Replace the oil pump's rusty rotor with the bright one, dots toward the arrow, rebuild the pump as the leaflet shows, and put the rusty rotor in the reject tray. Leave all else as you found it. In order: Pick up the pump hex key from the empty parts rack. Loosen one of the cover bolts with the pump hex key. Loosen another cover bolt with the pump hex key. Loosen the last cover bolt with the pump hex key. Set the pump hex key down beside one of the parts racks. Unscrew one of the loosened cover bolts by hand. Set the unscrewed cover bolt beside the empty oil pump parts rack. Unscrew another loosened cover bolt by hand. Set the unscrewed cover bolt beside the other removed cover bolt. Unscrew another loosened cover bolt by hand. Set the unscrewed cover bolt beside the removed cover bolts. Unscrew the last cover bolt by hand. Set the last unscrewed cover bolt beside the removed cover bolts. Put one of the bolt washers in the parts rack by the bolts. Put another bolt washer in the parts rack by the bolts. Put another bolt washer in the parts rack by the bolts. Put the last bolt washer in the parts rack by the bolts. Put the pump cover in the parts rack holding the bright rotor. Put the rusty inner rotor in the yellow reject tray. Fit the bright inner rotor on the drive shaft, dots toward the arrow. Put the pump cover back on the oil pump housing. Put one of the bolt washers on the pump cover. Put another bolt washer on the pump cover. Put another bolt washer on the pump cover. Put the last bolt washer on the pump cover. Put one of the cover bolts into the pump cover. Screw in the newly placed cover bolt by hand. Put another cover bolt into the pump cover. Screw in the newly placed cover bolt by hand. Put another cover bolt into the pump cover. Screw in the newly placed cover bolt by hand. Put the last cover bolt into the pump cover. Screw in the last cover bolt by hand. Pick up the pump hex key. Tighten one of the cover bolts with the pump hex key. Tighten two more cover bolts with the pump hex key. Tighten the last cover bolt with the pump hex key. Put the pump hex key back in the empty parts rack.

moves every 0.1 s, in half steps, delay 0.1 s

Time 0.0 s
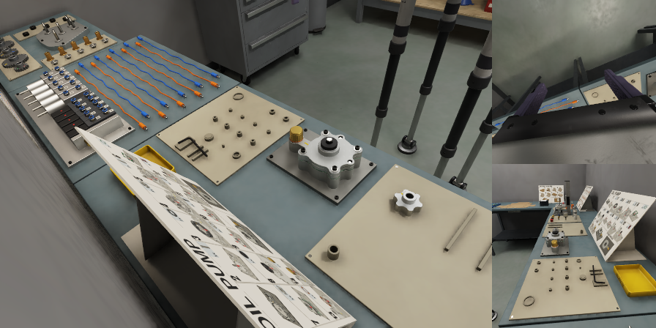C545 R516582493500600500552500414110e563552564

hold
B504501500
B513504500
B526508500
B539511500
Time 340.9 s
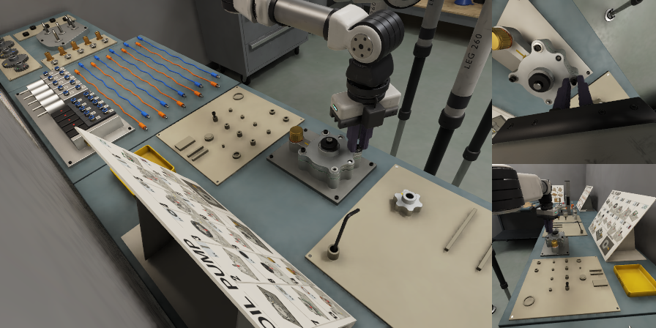C545 R544618374501600500598499522015e490558446

R500500500500520500500
R500500500500544500500
R500500500500572500500
R500500500500596500500
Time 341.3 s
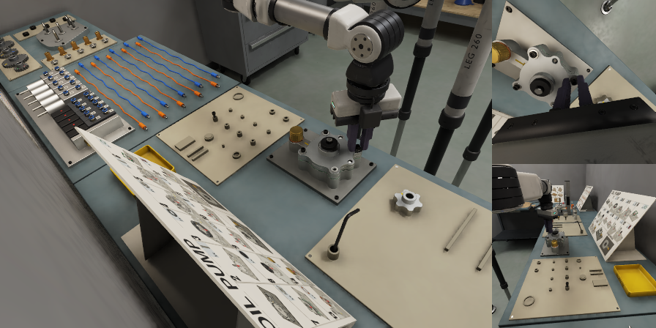C545 R544618374501600500600499499015e490557447

R500500502500606500500e500494502
R500500500500608500500
R500500500500608500500
R500500500500606500500
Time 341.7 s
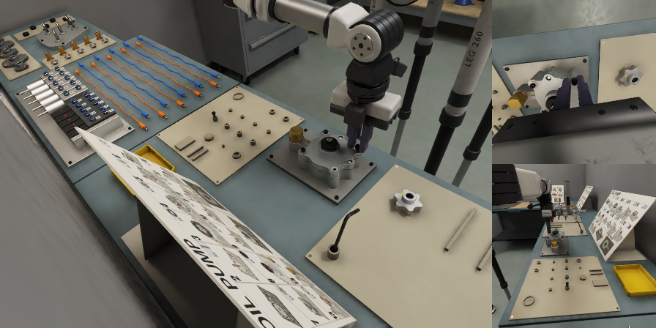C545 R544619374500600500569500428015e490555447

R500500500500606500500
R500500498500608500500
R500500498500608500500
R500500500500608500500
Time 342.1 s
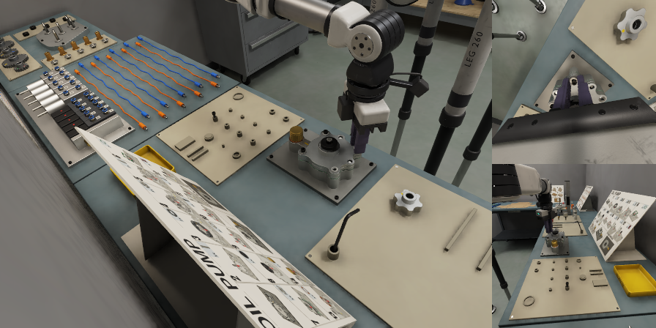C545 R544618373500600500496500400015e491552447

R500500500500608500500
R500500500500608500500
R500500500500608500500
R500500500500608500500
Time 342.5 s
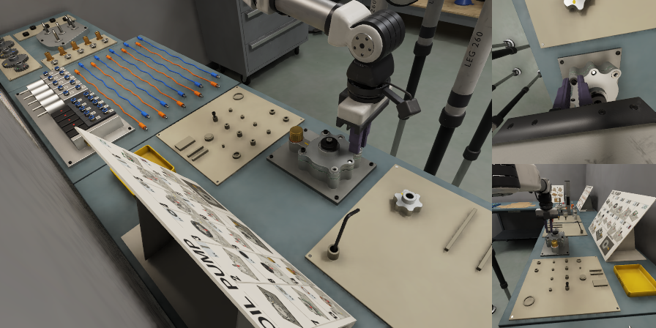C545 R544619373500600500425500434015e491549446

R500500500500608500500
R500500502500606500500
R500500502500606500500
R500500500500608500500
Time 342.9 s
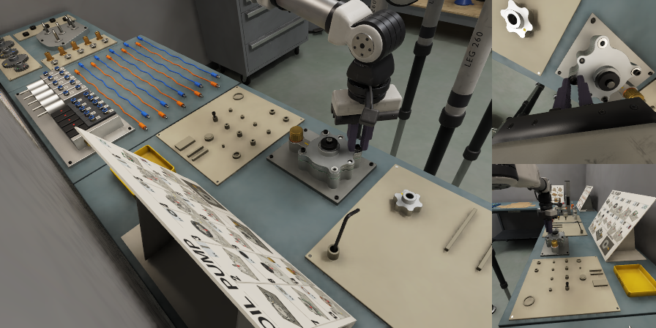C545 R544619374500600500400500509015e492545446

R502500498500608500500
R500500500500608500500
R500500500500608500500
R500500500500608500500
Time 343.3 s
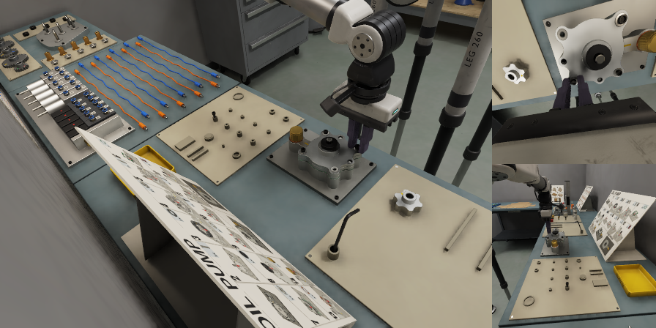C545 R544619374500600500439500579015e493541446

R500500500500608500500
R500500500502606500500
R500500500502590500500e506488500
R500500500500570500500
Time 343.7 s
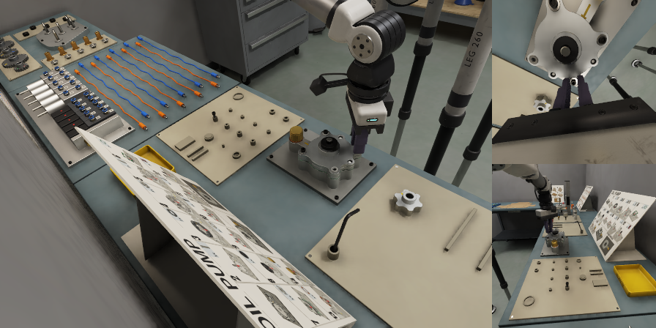C545 R544619374500600501513499599015e494536445

R500500502500542500500
R500498500
R500500500500502500500
hold
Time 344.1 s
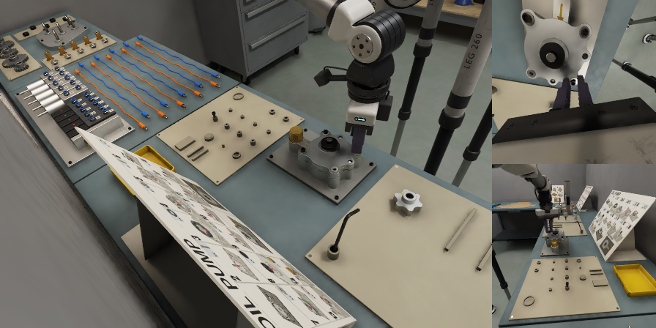C545 R544619374500600501538499592015e495535445

R500500500500500500495
hold
R500500500500500500495
R500500500500500500496
hold
